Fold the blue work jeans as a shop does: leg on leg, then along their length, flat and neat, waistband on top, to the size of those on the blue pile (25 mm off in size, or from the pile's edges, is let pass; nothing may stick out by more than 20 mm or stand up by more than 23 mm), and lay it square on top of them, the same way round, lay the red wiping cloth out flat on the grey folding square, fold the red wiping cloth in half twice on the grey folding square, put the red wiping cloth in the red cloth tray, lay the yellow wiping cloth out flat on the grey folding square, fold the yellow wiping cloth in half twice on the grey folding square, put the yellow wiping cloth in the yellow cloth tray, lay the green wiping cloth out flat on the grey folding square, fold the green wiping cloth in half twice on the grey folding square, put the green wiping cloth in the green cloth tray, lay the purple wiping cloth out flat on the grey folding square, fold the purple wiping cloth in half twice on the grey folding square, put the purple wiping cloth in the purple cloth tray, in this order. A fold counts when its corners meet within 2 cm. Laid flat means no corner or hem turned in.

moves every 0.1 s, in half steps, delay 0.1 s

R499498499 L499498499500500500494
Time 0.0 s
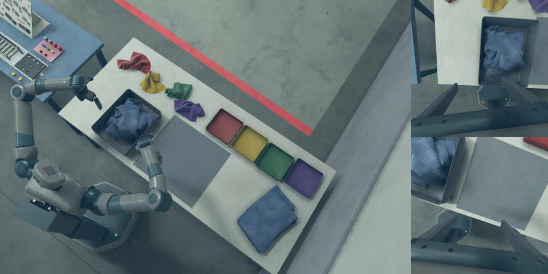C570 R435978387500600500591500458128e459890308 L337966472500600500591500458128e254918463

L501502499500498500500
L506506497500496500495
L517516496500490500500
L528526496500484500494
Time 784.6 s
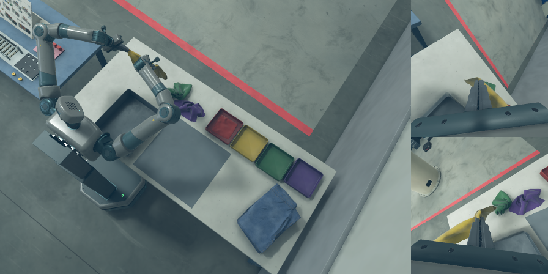C570 R435945530515585550533544416003e467885422 L391945562542585530582450528002e278896552

hold
hold
hold
hold
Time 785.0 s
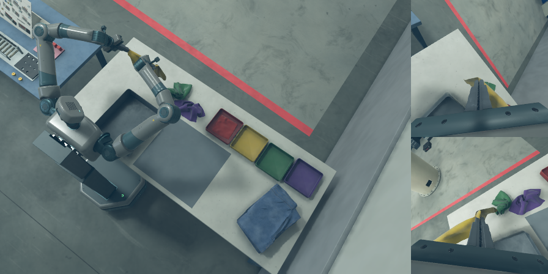C570 R435945530515585550533544416003e467885422 L391945562542585530582450528002e278896552

hold
B500499500
B498494500
R498498496 B496486500
L503496494 B493478500
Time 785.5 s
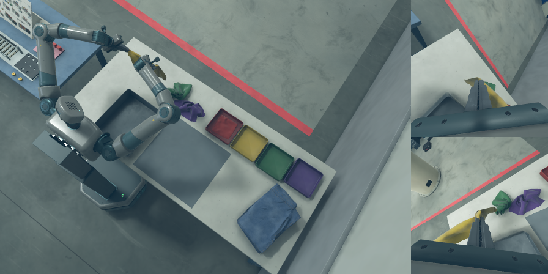C570 R436945530515585550533543416003e467885421 L391945561542585530581449529002e278896551

B491470500
B488462500
B487456500
B485450500
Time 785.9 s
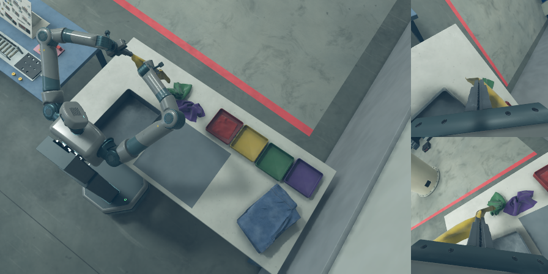C570 R443945520515585550533543416003e475885411 L399945551543585530581449528002e286896541

B483445500
B481440500
B480436500
B480433500
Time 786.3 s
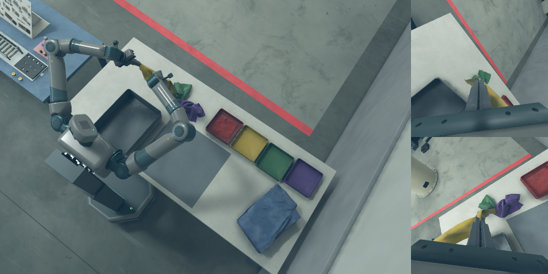C570 R458945502515585550533543416003e489885393 L413945533542585530581450529002e301896523

B479431500
B479429500
B478429500
B479430500
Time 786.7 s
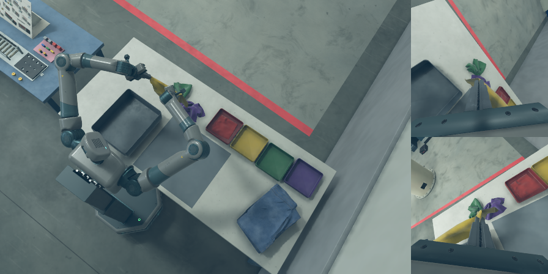C570 R477945478515585550533543416003e508885370 L432945509542585530582450529002e319896499

B479431500
B480433500
B480437500
B482442500
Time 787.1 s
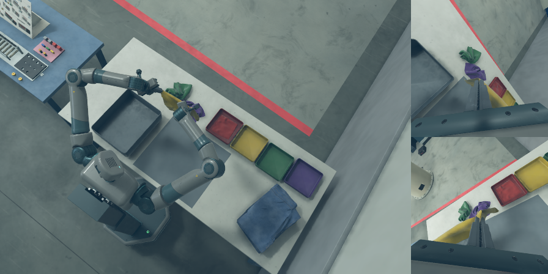C570 R496945454515585550533544416003e527885346 L451945485542585530582450529002e338896475

B484446500
B486452500
B487458500
B489465500
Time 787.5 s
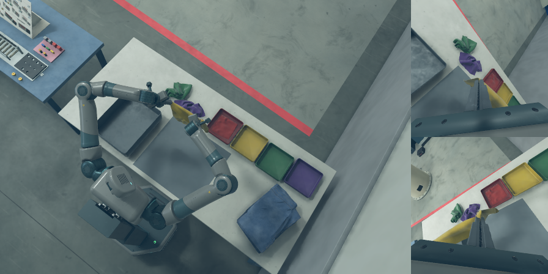C570 R511945435515585550533544416003e542885327 L466945466542585530582450528002e353896457

B491472500
B494481500
B497489500
hold
